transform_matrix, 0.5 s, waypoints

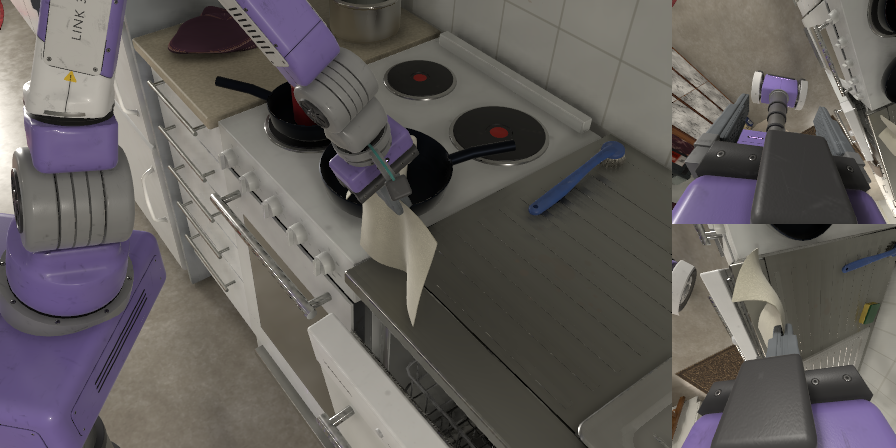R 226 -504 1104, 28 -29 -92, 65 -64 40, 2. L 432 24 1221, 0 0 -100, 0 -100 0, 94. Camera -465 -574 1723, 71 16 -69, 20 -98 -2
right matrix: 0.707 0.650 0.278 0.226 0.707 -0.644 -0.293 -0.504 -0.011 0.403 -0.915 1.104; gripper: 0.002
left matrix: 1.000 0.001 0.001 0.432 0.001 -1.000 -0.002 0.024 0.001 0.002 -1.000 1.221; gripper: 0.094

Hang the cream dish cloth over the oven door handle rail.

right matrix: 0.706 0.662 0.251 0.262 0.708 -0.658 -0.256 -0.431 -0.004 0.359 -0.933 1.097; gripper: 0.004
left matrix: 1.000 0.000 0.000 0.436 0.000 -1.000 0.000 0.118 0.000 0.000 -1.000 1.216
